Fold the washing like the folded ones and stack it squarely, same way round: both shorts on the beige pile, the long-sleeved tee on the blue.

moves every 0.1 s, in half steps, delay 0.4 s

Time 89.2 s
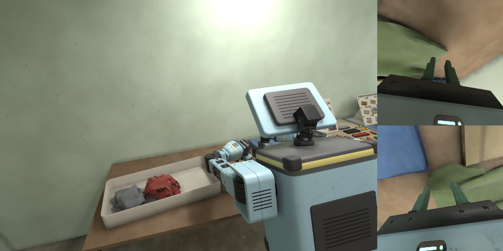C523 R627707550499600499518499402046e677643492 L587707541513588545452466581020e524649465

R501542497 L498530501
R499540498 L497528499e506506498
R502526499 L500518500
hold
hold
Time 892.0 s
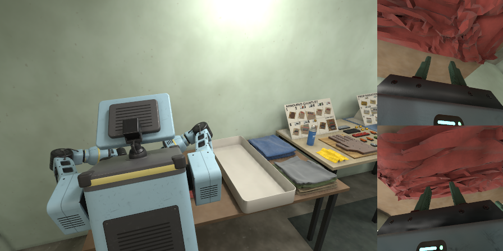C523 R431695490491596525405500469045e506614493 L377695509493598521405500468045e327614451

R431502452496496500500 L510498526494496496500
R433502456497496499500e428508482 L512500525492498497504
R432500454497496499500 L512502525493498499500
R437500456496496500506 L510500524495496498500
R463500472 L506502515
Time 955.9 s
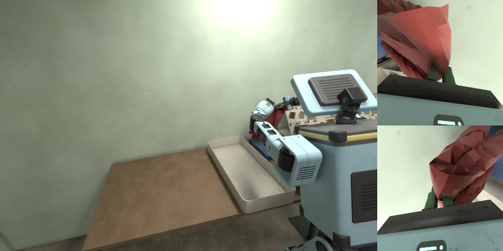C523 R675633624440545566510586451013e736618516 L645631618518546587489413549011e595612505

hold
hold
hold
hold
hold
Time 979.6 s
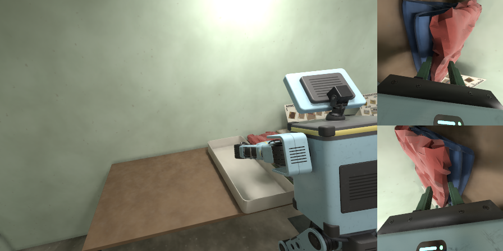C523 R686699570442553562521583449039e781660492 L656698564521553582499416555041e570657502

R506486478496500500500 L504486479496500500500
R504488479496500500500 L503488481
R502494488497500499500
hold
hold
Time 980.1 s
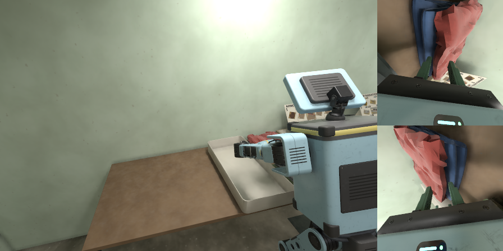C523 R687695564443556560521581445041e784658490 L657695558521556580498419558041e570655503

hold
hold
R503472503488506498510 L494472502486496497510
R507446506476512494520 L488446503474492493519
R507432508469514493500 L486430502471492492500
R508436503469514493512 L487434499469492493516
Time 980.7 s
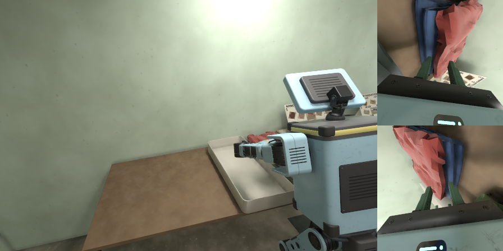C523 R688695563443557560522580445041e785657490 L657694557521557580498419558041e570655503

R508432503469514493500 L486434503469490493500e496450517
R509436505470516495503 L487440505471490492503
R506454510475520497500 L486458508477484492500
R507472517482524499504 L486474512482476492504
R507482519483526500500 L485482517484472493500
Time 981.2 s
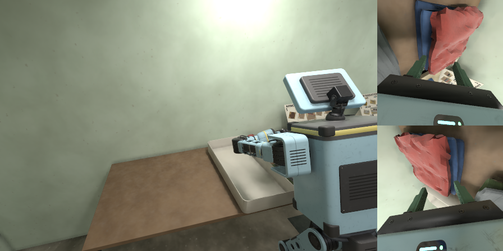C523 R690680564452571551518565426071e782647499 L654679557519573566489435575070e569644507

R509482518483528500504 L485482517486472493504
R507484517485528500500e479484523 L484484515486472493500
R503484518486528502503 L484484515484472493503
R503484518486528502500 L485484517485472495500
R507484517483528500504 L484484515485472495504
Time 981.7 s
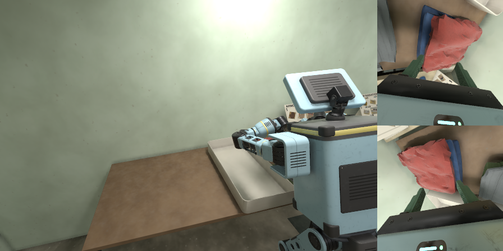C523 R692670567463582544502548412082e777643507 L651670560514583554470451582082e571639509

R507482517483528500500 L486482514486472493500
R505482517485528500503 L486482514486474493504
R504484516485528500500 L486482514486474493500
R504484516484528502504 L488482513484472493503
R506482515484528502500 L488482513485472495500
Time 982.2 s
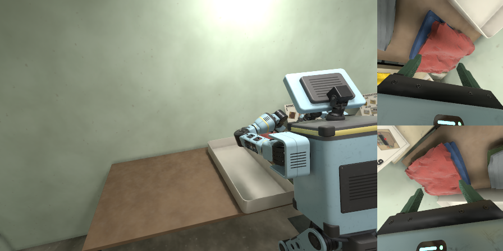C523 R693666572473588539477534409089e770639513 L647665564506589545446465577089e575637511

R506484515485528500504 L487482516487472494504
R504484516485526500500 L487484516486472493500e515480505
R504484516485526500503 L486484514484472493503
R504482516483528500500 L486482514484472493500
R504484516483528500504 L486486514484474493504
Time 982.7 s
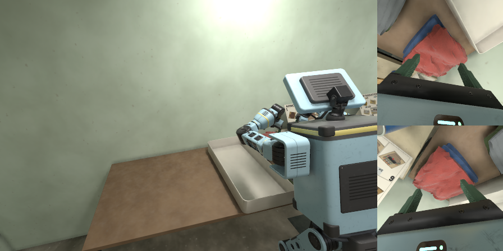C523 R695661576481593532453520414100e763636518 L643660568502594533426479564100e580634513

R506482515486528502500 L486482514487474494500e511474506
R506482515486528502504 L488482513487472494504e509466505
R503484514483528500500 L490484513486472493500
R503484514485524500500e475470512 L490484513486474493500
R502492510491516499500 L493490509492484497500
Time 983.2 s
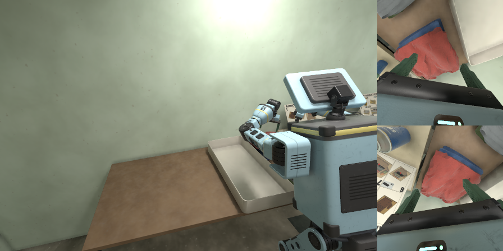C523 R696657580488597521433507426107e756631522 L640656572501598519411492545107e584628515

R501496504
hold
hold
L497502510503512503500
L497506519507524506500
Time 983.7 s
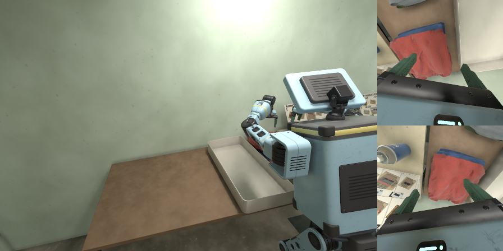C523 R697653583491599512419499441110e751626525 L637652575503600510404500526110e587623515

L496508523510530509500
L499508524510532509500
L499508524510532509500
L499508524511530506500
L497508525511530506500
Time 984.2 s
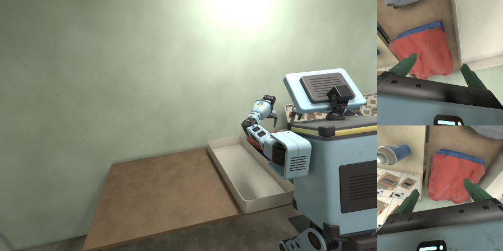C523 R697653583491599512419499441110e751626525 L637653577501599513407496537110e588623516

L497508525509530507500
L497508525510530509500
L496508523510530509500
L498508522510530509500
L498508522509530507500
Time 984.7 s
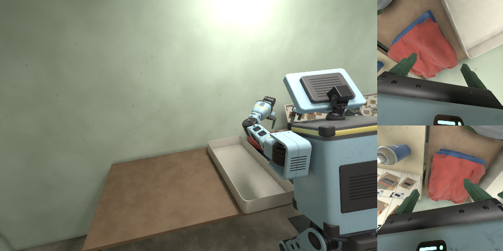C523 R697653583491599512419499441110e751626525 L636655584499597522422485561110e589623516

L498508522509530507500
L498508522509528507500
L501506523510528509500e496496500
L499506524510530509500
L499506524509530507500
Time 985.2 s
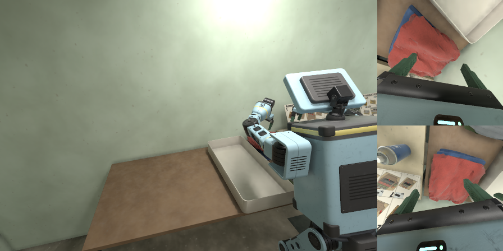C523 R697653583491599512419499441110e751626525 L636658590499595531444474579110e588623516

L499508524511530506500
L501512523511528511500
L502512525512526513500
L504512526512524514500
L502514527510524515500
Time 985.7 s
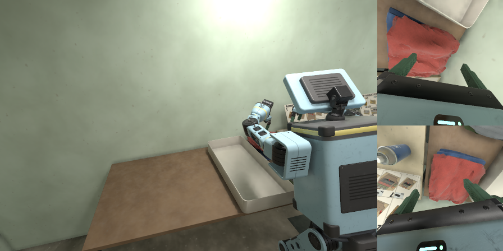C523 R697653583491599512419500441110e751627525 L636659596502592539469463588110e588624516

L504512526510524515500
L503510529512524514500
L503512529512526514500
L502514527512526514500
L504514526513524516500
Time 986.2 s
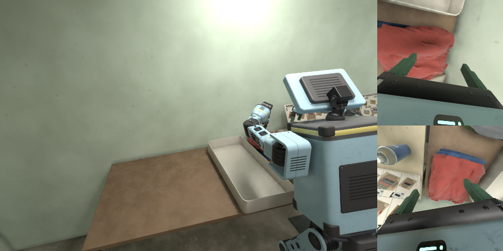C523 R697653583491599512419500441110e751627525 L636663603501588548496452588110e591625516

L504514526512524514500
L504512526512524514500
L502512527510524515500
L507512527510524515500
L509514527512524514500
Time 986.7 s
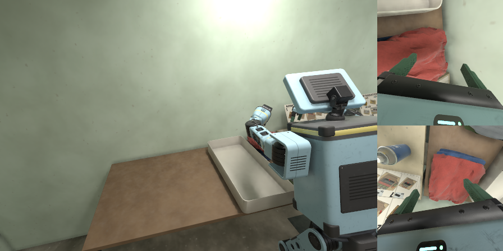C523 R697653583491599512419500441110e751627525 L637666611502582557524444579110e594627516

L506514526512524514500
L503512525512526514500
L504512526512526514500
L503512525510522515500
L504506516508514510500
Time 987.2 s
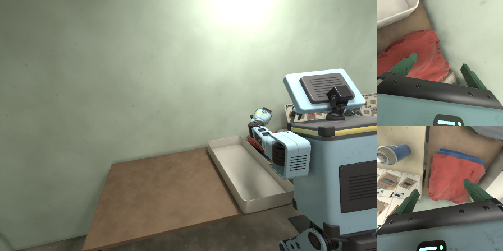C523 R697653583491599512419499441110e751627525 L639670618504576565548441565110e598629516

hold
hold
hold
R498508494507488497496 L505496474496494489496
R496516491512476493492 L510494449493488477492e423500496
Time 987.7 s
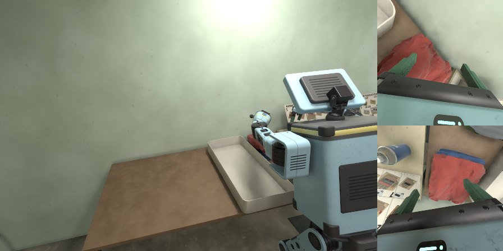C523 R697653583491599512419499441110e751627525 L640672623509571570565443550110e602630516

R495520487516472491500 L507492437492486475500
R494518485516472491495 L509492436492486475495
R496524484516472491500 L511496437491486473500
R497520488516472491496 L510494440491486473496
R497520486516472491500 L508492439491486473500
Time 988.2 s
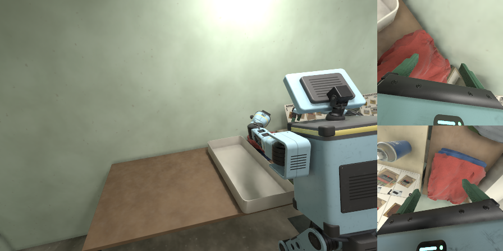C523 R696655582492598517426506433102e754628523 L641671617512572569556438555102e589630515

R495518487516474491496 L507494437491486473496
R495518487516474491500 L509494436491486473500
R495520487516472491496 L510492440492488475496
R493520488516472491500 L511492442492488475500e464514484
R494520490516472491500e522504489 L511494442492486475500
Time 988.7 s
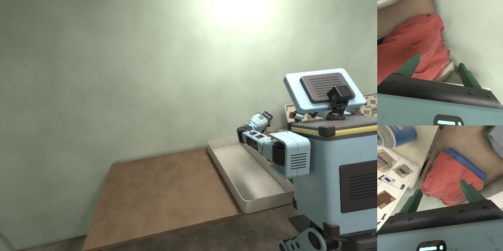C523 R695661578494595530447523418089e759632520 L643669600521572566533432565089e574635511

R494522490516474496500 L511504448496486484500
R496522489517476500496 L513514458500486494496
R496528489518476501500 L517524461502486499500
R496526491518476501500 L516524464503486501500
R496526489518476501500 L514520464503488501500
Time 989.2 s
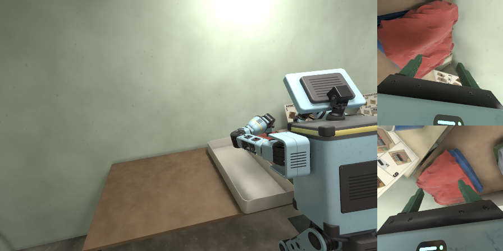C523 R693666575492590543472539412085e765634517 L646668584529571564508431572085e566639507

R494526485518476501495 L512522465500488500495
R494524485518476501500 L514524464500486500500
R494522485518476501500 L516524464503486501500
R495524487518476501500 L516522464503486501500
R495524487519476503496 L513522462503486501496
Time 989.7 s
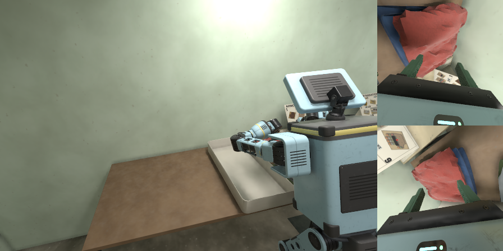C523 R692673572481582554491553416076e773640511 L649673574521569569499430571076e568645506

R495526487519476503500 L513522462503486501500
R495528487516478502500 L513524467502486499500
R495542498509486501500 L507540484e513518495
R497560508 L498560505
R496570517 L494572517
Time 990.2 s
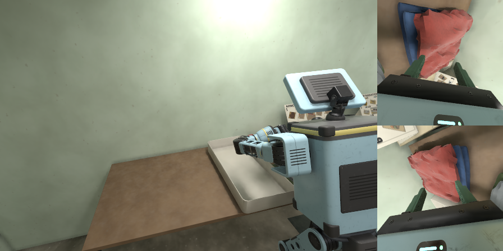C523 R690679568466572561508567426072e780644503 L653679564512568572490428569072e573651506

R497570519 L495570519
R496550517 L496548517
R498528516 L496528517
R496516517 L496516517
R499518518 L497516514
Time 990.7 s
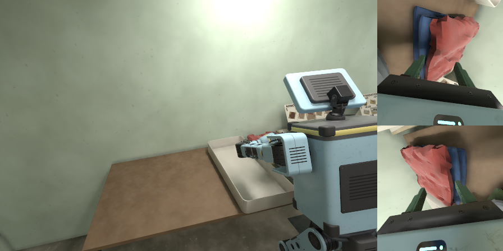C523 R689693570461568562514571431072e779651501 L653693563508568573486428568072e575658503

R498518516 L497516514
R497516514 L497516514
R497510510 L497510508
hold
L499502503
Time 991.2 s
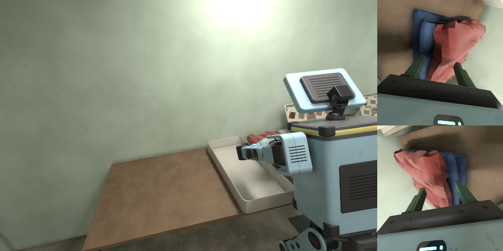C523 R688701574461568562514571431072e776653502 L653700567509568573486428568072e575660502

hold
hold
hold
hold
hold
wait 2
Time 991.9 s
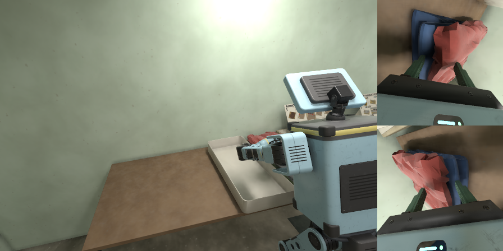C523 R688703576461568562514571431072e775654503 L652702569509568573486428568072e575660502

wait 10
R498500505 L499502507
R496502512502500499503 L498502512500500500503
R495502515 L496502517
R497500514500500500495 L497504519501500502495
R497500514 L496504521
R497502514500500500492 L497504519502500499486
R500504511 L497506514
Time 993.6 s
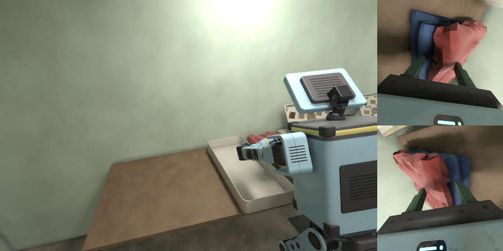C523 R687703577461568563514571431075e774654503 L652702569509568572486429569075e576660502

R500504506500500500491 L499506507502500499491
R501508504 L500508504
R499508503500500500491 L500508504503500501492
R499512503 L500512504
R497510503500500500490 L500510504500500500491
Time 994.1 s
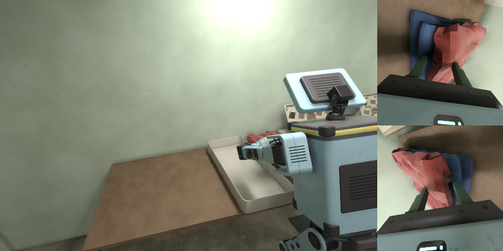C523 R687703580461568562514571431055e772654505 L651702573509568572487429569055e576659503

R498512505500500500490 L500512504
R497508503501500502493 L500508504500500500490e501498502
R499508503 L499510503
R499506503500500500493 L500506500499500498494
R499508503 L500508500499500498500
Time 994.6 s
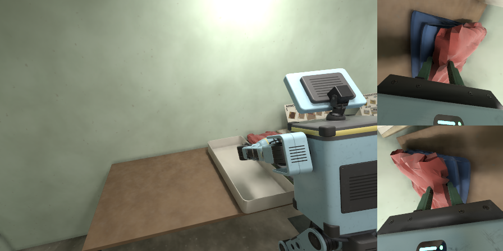C523 R687705580462568562514571431034e772655505 L651704573508568573487428568035e577660503

R500506500500500500493 L500506500500500500492
hold
R500504500500500500492 L501506497498500501492
R500506500 L500508496
R501508497
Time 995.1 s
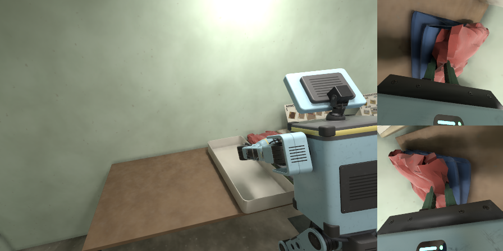C523 R687706581461568563514571431016e771656504 L651705574509568573487428568016e577660503

hold
L501510497497500499500
hold
R501508497
L500510496
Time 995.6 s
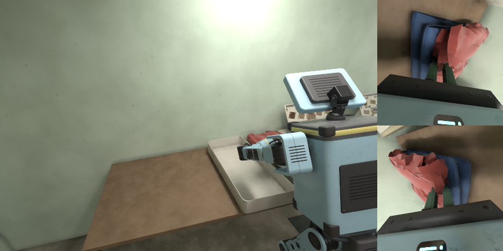C523 R687706581461567563513572432013e772656504 L651705574508567574487427567014e577660503

hold
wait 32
R500496496e502488506 L501498493
R501486493 L501488493
R501478493 L501480493
R501476493 L501478491
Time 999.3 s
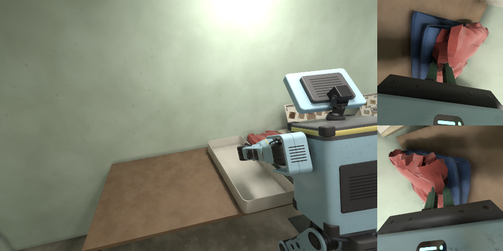C523 R687706581461567563513572432013e772656504 L651705574508567574486427567014e577661502

R503482490 L502484488
R504494488 L504492488500500500490
R503500486 L505498485
R503500486 L505498485
R504500483 L503500486
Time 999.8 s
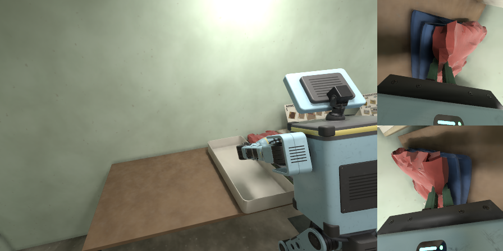C523 R687701579461568563514571431012e773653505 L651701572509568573487428568012e576659503

R505500485 L503500486
R503500486 L503500486
R503500486 L503500486
R503500486 L502502484
R503498486 L502500484
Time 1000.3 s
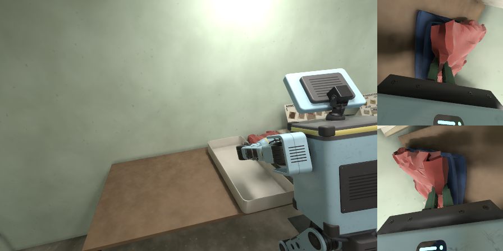C523 R688701575461568563514571431012e776653503 L652700568509568573486428568011e575660502

R503498490
hold
hold
hold
hold
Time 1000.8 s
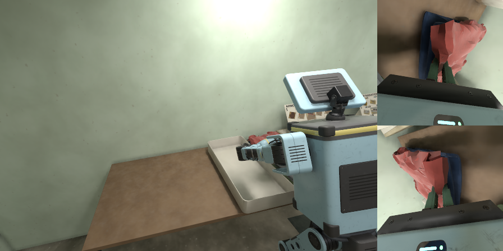C523 R689701572461568563514571431012e777653501 L653700565509568573486428568011e575660502

R499502498
R501502497
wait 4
R500506496 L502506495
R503510492 L503510490e501500502
R504512490 L504512490
R503510490 L503510492
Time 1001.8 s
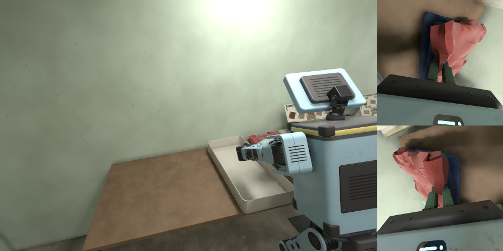C523 R689701572461568563514571431012e777653501 L653700565509568573486428568011e575660502

R502508495
R501504497
L501502497
hold
R500500500500500500506 L501500497500500500507
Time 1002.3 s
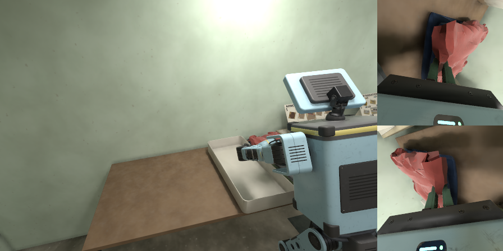C523 R689703570461568563514572431012e778654500 L653703563508568573486428568011e575661502

hold
R499500498500500500515 L499500498500500500514
R499498498500500500504 L497498499500500500505
L498498501
hold
hold
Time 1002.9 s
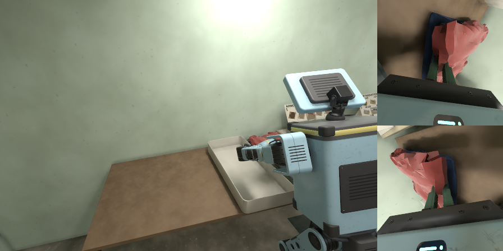C523 R689704570461568563514571431021e778655500 L654703563508568573486428568020e575661502

hold
R500500500500500500508 L500500500500500500508
hold
L499500498
hold
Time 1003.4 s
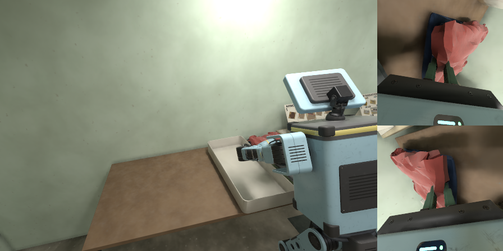C523 R689703570461568563514571431018e778654500 L653702563508568573486428568018e575661502

hold
hold
hold
hold
hold
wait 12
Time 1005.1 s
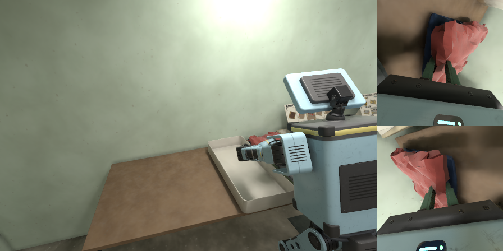C523 R689703570461568563514571431026e778654500 L653702563508568573486428568026e575661502

hold
hold
hold
hold
hold
hold
hold
hold
hold
hold
hold
hold
hold
hold
hold
hold
hold
hold
hold
hold
hold
hold
hold
hold
hold
hold
hold
hold
hold
R500498500500500500509 L500500500500500500508
L500498500
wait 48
R501498497500500500503 L500498500500500500503
R503490490 L501488491
R503480481500500500503 L504478483500500500504
R504474477 L506476478
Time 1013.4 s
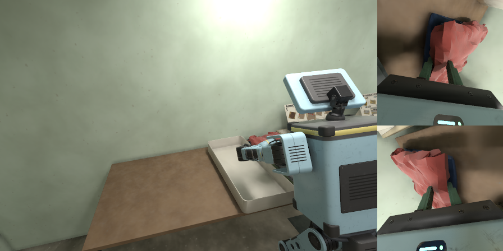C523 R689703570461568563514571431035e778654500 L653702563508568573486428568034e575661502

R504472477500500500505 L506476476500500500505
R504466477 L506466476
R506458476500500500505 L506456476500500500505
R506452476 L506450476
R504454477497502499505 L504452477498498501505
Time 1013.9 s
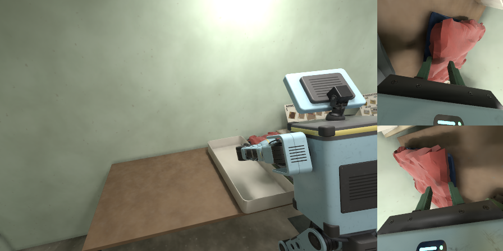C523 R690698565461567563514572431046e781652498 L654697558509568573486428568045e574660502

R501464491491512499500 L497464488493490499500
R497476503485520500505 L489474504486482497505
R493480509482524499500 L486478512483480496500e513482512
R492478512483526496505 L484478513483478494505
R493478509483526496500 L484478509483478494500
